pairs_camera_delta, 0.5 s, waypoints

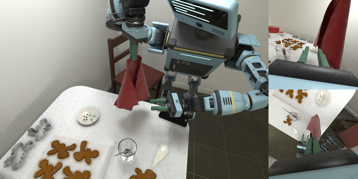R -3 -128 601, -4 78 63, -48 -56 67, 2. L 88 71 712, -100 0 -6, -4 -70 71, 30. Camera 722, 4 -71 -70

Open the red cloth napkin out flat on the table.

R: position x=+0 y=+0 z=+0 grip=+1 | L: position x=-85 y=-3 z=-6 rotation rx=+0.1 ry=-2.5 rz=-0.6
